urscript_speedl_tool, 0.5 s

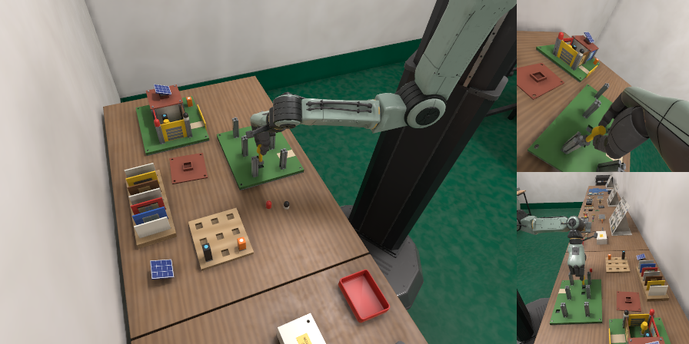R 17 769 782, 0 100 0, -35 0 94, 6, tips 20 38 148, 21 74 150, 8 54 76, -13 52 68. Base. Camera 1675, 1 75 66, 100 -1 0

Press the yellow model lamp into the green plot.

speedl(in_tool([0.000, 0.001, 0.012, 0.00, 0.00, 0.00]), a=5)
rq_move(255)
set_thumb([0.000, 0.000, 0.000])
set_index([0.000, 0.000, 0.000])
set_middle([0.000, 0.000, 0.000])
set_ring([0.000, 0.000, 0.000])
set_base([0.000, 0.000, 0.000])
